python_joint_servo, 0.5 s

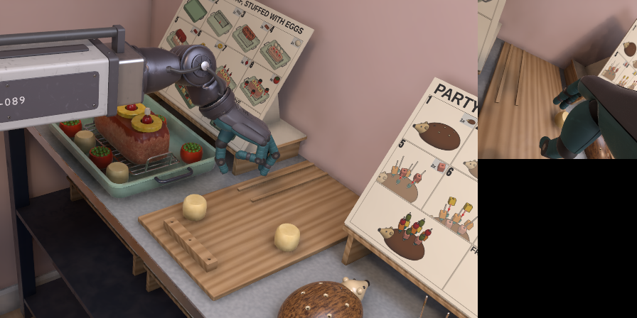R joints -1 88 28 -22 -56 31, 664 -35 132, 0 -6 -100, 91 -41 2, 58, tips 15 11 122, 23 84 123, 7 84 123, -8 32 78, -18 32 70. Torso joints 704. Base. Camera 82 -802 731, 51 69 -52, 84 -53 12
arm.servo_j([-0.018, 1.544, 0.028, -0.379, -0.977, 0.549])
arm.gripper.move(0.058)
arm.move_thumb(0.015, 0.011, 0.122)
arm.move_index(0.023, 0.084, 0.123)
arm.move_middle(0.007, 0.084, 0.123)
arm.move_ring(-0.008, 0.032, 0.078)
arm.move_little(-0.018, 0.032, 0.070)
torso.move(0.704)
base.move(0.000, 0.000, 0.000)

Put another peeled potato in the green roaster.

arm.servo_j([0.141, 1.533, 0.039, 0.016, -0.843, -0.097])
arm.move_little(-0.018, 0.033, 0.071)
